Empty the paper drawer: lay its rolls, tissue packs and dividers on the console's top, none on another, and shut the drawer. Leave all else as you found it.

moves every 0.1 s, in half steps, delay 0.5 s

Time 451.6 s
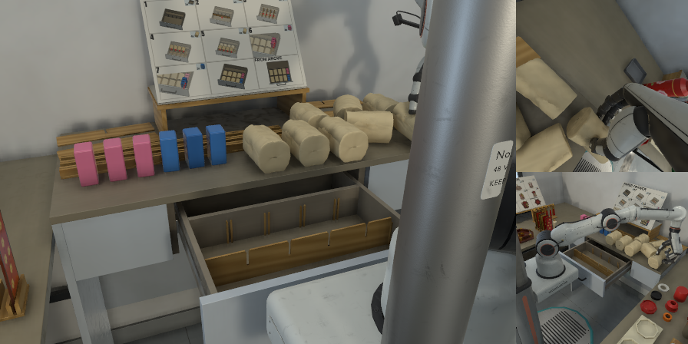C526 R609590522463586464582548530039t521531677i534592678m509591678r486559584l470558576e580521429

Ri500495499
hold
hold
hold
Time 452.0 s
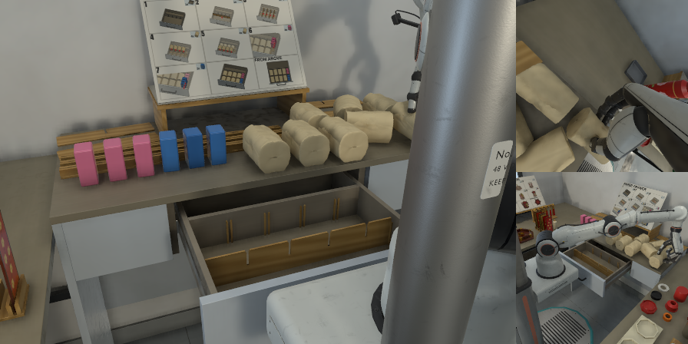C526 R609591524463586464582548530037t521532677i534591678m509590678r486560582l470558574e581531432

R499500496501502502500t500507499
R497502499t500506499i499497499r500500501l500500501
R497502499e500522504
R497502499r500500502l500499502e500528504
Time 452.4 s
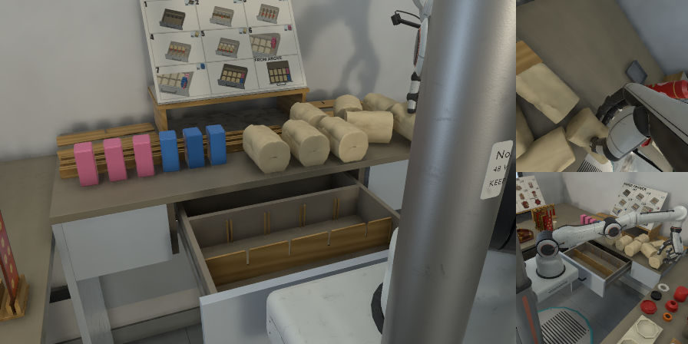C526 R609591524463586464582548530036t521533676i534590678m509590678r486560582l470558574e581533433

R499502496r500500502l501499502e501522504
hold
hold
hold
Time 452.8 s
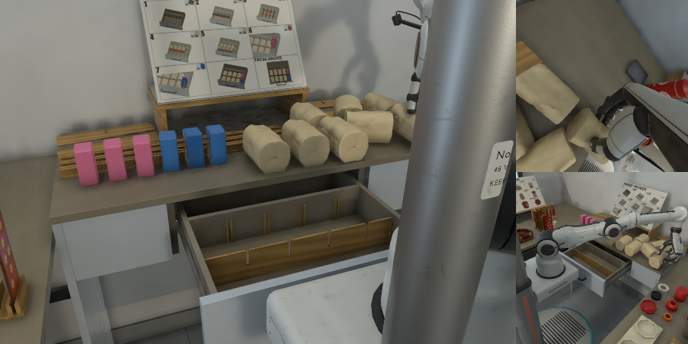C526 R609591524462586465582548530036t521533676i534590678m509590678r486559583l469558575e581534433

Ri500496499
Rr500500499
Rl500500499
R500498500e500474494
